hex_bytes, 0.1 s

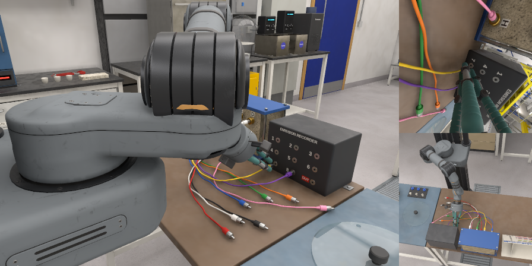R 210 432 809, 63 64 44, -22 -39 89, 16. Base. Camera 473, 0 37 93, 100 0 0

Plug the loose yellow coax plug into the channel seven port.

7F481281780280D806FF0800800800
